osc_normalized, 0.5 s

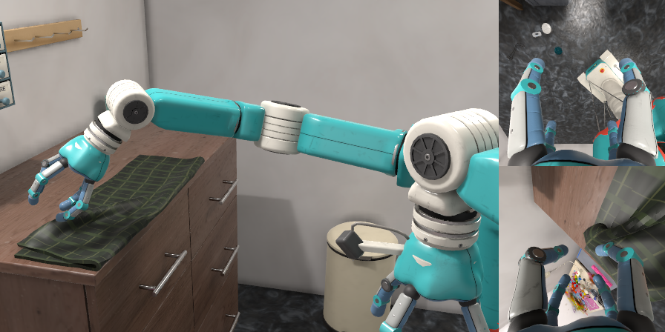R 680 -606 887, 66 -16 -74, -28 86 -44, 57, tips 0 -35 123, 35 0 123, 0 35 123, -35 0 123. L 418 -27 886, 0 0 -100, 0 -100 0, 126, tips 0 73 123, 73 0 123, 0 -73 123, -73 0 123. Camera 807 260 1249, -48 -80 -35, -86 51 0

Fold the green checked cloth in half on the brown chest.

[0.172, -0.195, -0.046, 0.038, -0.136, 0.298, -0.05, 0.000, -0.018, 0.000, 0.021, 0.000, 0.002, 0.000, 0.023, 0.003, -0.017, 0.000, 0.000, 0.000, 0.000, 0.000, 0.000, 0.000, 0.000, -1.00, 0.000, 0.000, 0.000, 0.000, 0.000, 0.000, 0.000, 0.000, 0.000, 0.000, 0.000, 0.000]
